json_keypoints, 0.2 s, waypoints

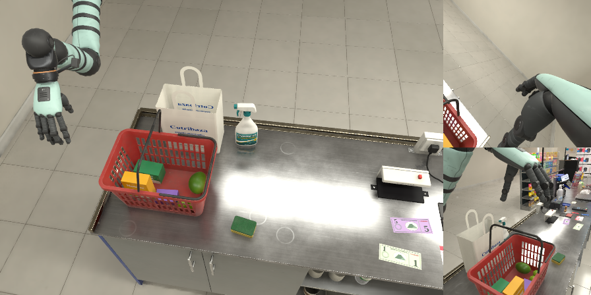R 664 -8 615, 0 0 -100, 100 0 0, 96, tips 15 -12 123, 26 105 124, 5 106 125, -16 106 122, -40 102 103. Base. Camera 1371 417 1402, -59 2 -81, 9 100 -4
{"arm": {"points": [664.2, -7.6, 735.0, 606.2, -7.8, 615.0, 722.2, -7.8, 615.0], "thumb": [15.0, -11.9, 123.1], "index": [25.9, 105.4, 124.4], "middle": [5.0, 106.2, 125.3], "ring": [-16.1, 106.2, 121.7], "little": [-39.7, 102.0, 103.2]}, "base": [0.0, 0.0, 0.000]}

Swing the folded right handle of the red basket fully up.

{"arm": {"points": [664.3, -7.9, 735.3, 606.3, -8.0, 615.3, 722.3, -8.0, 615.3]}, "base": [24.1, -46.7, 0.115]}
